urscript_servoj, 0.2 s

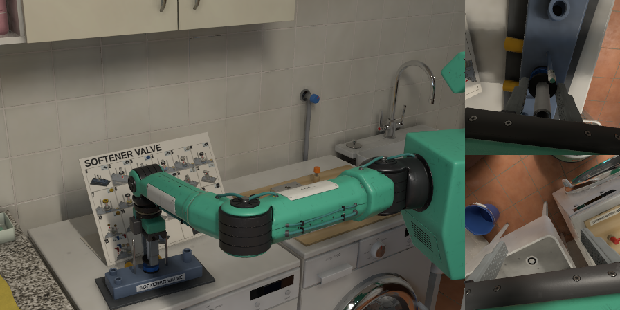R joints 82 66 -62 121 98 -109 56, 460 -332 216, 0 0 -100, 0 100 0, 110. L joints 84 115 -90 95 -87 84 -97, 265 766 87, 1 -1 -100, -97 -22 -1, 41. Torso joints 605. Base. Camera -1030 911 869, 90 -25 -37, -26 -97 2
servoj([1.4360, 1.1599, -1.0867, 2.1204, 1.7180, -1.9050, 0.9723]) # right
rq_move(0) # right
servoj([1.4600, 2.0049, -1.5654, 1.6571, -1.5233, 1.4608, -1.6955]) # left
rq_move(161) # left
set_torso([0.605])
set_base([0.000, 0.000, 0.0000])

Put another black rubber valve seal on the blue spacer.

servoj([1.4369, 1.1597, -1.0863, 2.1201, 1.7188, -1.9060, 0.9724]) # right
servoj([1.4786, 2.0010, -1.6017, 1.6533, -1.5322, 1.4434, -1.6960]) # left
rq_move(121) # left
set_base([0.000, 0.000, 0.0001])
